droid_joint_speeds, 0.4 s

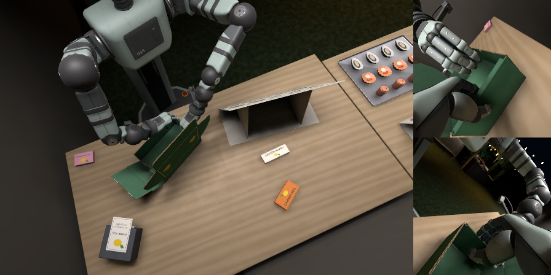R joints 130 5 -18 116 -64 -24 -93, 380 -117 887, -2 24 -97, -14 96 24, 28, tips 13 20 105, 17 60 105, 3 60 106, -10 60 102. L joints 100 19 63 104 26 -3 -90, 428 -59 835, 4 -3 -100, -8 100 -4, 4, tips 13 -33 104, 18 -51 105, 3 -49 104, -10 -48 102. Torso joints 684. Base. Camera 818 -199 1732, -32 18 -93, 63 78 -6

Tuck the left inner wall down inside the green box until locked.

[0.11, 0.14, -0.24, -0.27, 0.03, -0.22, 0.03, 0.64, 0.000, 0.000, 0.000, 0.000, 0.000, 0.000, 0.000, 0.000, 0.000, 0.000, 0.000, 0.000, 0.00, 0.00, 0.00, 0.00, 0.00, 0.00, 0.00, 1.00, 0.000, 0.000, 0.000, 0.000, 0.000, 0.000, 0.000, 0.000, 0.000, 0.000, 0.000, 0.000, 0.000, 0.000, 0.000, 0.000]
